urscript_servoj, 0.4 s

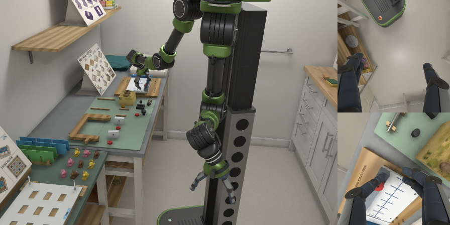R joints 64 26 59 -40 -88 -85, 251 -729 86, 0 1 -100, 92 39 0, 37, tips 0 -28 146, 12 26 146, -12 26 147. L joints 65 -18 125 -38 -98 -113, 137 487 168, 0 -6 -100, -78 62 -4, 126, tips 0 75 145, 12 -74 147, -12 -74 147. Torso joints 816. Base. Camera 482 1324 949, -18 -87 -46, -98 19 3
servoj([1.1159, 0.4540, 1.0281, -0.6959, -1.5402, -1.4792]) # right
rq_move(179) # right
set_thumb([0.000, -0.028, 0.146]) # right
set_index([0.012, 0.026, 0.146]) # right
set_middle([-0.012, 0.026, 0.147]) # right
servoj([1.1283, -0.3074, 2.1765, -0.6590, -1.7039, -1.9642]) # left
rq_move(0) # left
set_thumb([0.000, 0.075, 0.145]) # left
set_index([0.012, -0.074, 0.147]) # left
set_middle([-0.012, -0.074, 0.147]) # left
set_torso([0.816])
set_base([0.000, 0.000, 0.0000])

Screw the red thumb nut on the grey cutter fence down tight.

servoj([1.1152, 0.5337, 0.9011, -0.7005, -1.4475, -1.5129]) # right
rq_move(187) # right
set_thumb([0.000, -0.025, 0.145]) # right
set_middle([-0.012, 0.026, 0.146]) # right
servoj([1.1290, -0.3084, 2.1779, -0.6585, -1.7036, -1.9647]) # left
set_base([0.000, 0.000, 0.0001])
